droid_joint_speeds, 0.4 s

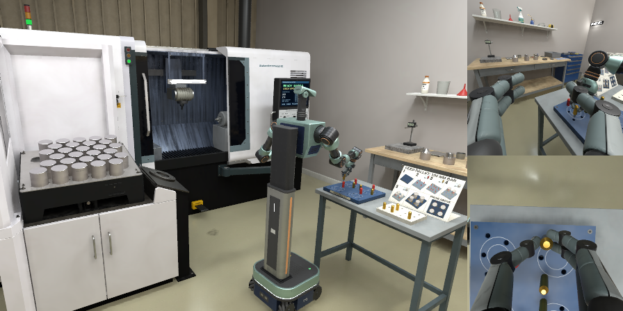R joints 40 -12 57 12 -95 10, 612 -38 116, 0 37 -93, 100 -1 -1, 10, tips 0 -14 146, 12 10 146, -12 15 147. L joints -8 31 118 88 -27 37, 558 204 328, 80 -59 0, -59 -80 -1, 66, tips 0 42 145, 12 -41 147, -12 -41 147. Torso joints 810. Base. Camera -1686 -1493 926, 59 77 -25, 80 -60 2

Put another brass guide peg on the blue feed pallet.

[0.01, 0.01, -0.09, 0.00, 0.07, -0.02, 1.00, 0.000, 0.000, 0.000, 0.000, 0.000, 0.000, 0.000, 0.000, 0.000, 0.00, 0.00, 0.00, 0.01, 0.00, 0.00, 0.47, 0.000, 0.000, 0.000, 0.000, 0.000, 0.000, 0.000, 0.000, 0.000, 0.000, 0.000, 0.000, 0.000]
